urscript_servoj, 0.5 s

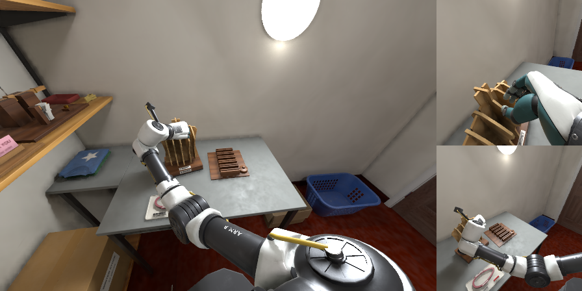R joints 52 -15 61 -62 -78 116, 703 -226 311, 75 -14 -65, -13 -99 7, 12, tips 15 33 124, 21 60 125, 4 60 125, -12 60 121, -27 62 109. Torso joints 361. Base. Head -33 36. Camera 80 -49 696, 66 -44 -61, -54 -84 2
servoj([0.9085, -0.2564, 1.0578, -1.0894, -1.3539, 2.0302])
rq_move(224)
set_thumb([0.015, 0.033, 0.124])
set_index([0.021, 0.060, 0.125])
set_middle([0.004, 0.060, 0.125])
set_ring([-0.012, 0.060, 0.121])
set_little([-0.027, 0.062, 0.109])
set_torso([0.361])
set_base([0.000, 0.000, 0.0000])
set_head([-0.5753, 0.6292])

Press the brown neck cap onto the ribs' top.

servoj([0.8971, -0.2431, 1.1392, -1.0037, -1.3700, 1.8885])
rq_move(219)
set_thumb([0.015, 0.032, 0.124])
set_index([0.021, 0.061, 0.125])
set_middle([0.004, 0.061, 0.126])
set_ring([-0.012, 0.061, 0.121])
set_little([-0.028, 0.063, 0.109])
set_base([0.000, 0.000, -0.0005])
